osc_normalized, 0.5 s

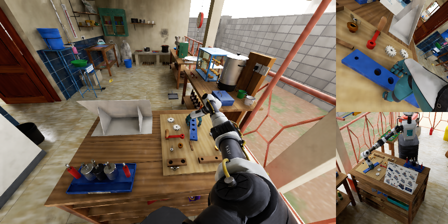R 420 -626 829, 0 0 -100, 75 66 0, 64, tips 15 7 125, 21 86 126, 4 87 125, -12 87 121, -27 89 109. Base. Head -40 36. Camera 86 -63 1432, 59 -52 -62, -64 -76 3

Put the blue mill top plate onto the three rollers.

[0.000, 0.004, -0.002, 0.000, 0.000, 0.000, -0.15, -0.001, 0.021, 0.005, 0.000, -0.027, 0.005, 0.000, -0.032, 0.000, 0.000, -0.039, 0.000, 0.000, -0.040, 0.001, 0.000, 0.000, 0.000, 0.000, 0.000]
